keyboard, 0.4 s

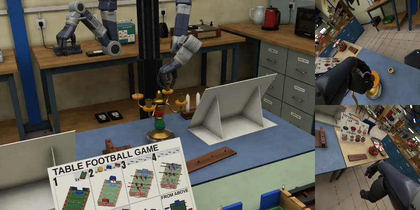R -467 442 1779, 0 100 0, -47 0 -88, 43, tips 15 17 124, 24 76 125, 7 76 125, -10 41 66, -21 39 59. L 32 578 1604, -1 100 1, 100 1 -4, 20, tips 16 -29 124, 23 -64 125, 6 -63 125, -11 -43 56, -22 -42 51. Base. Camera 811, -1 39 92, 100 3 0

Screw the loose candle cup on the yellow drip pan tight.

R> x1 L> r1 e10 x15
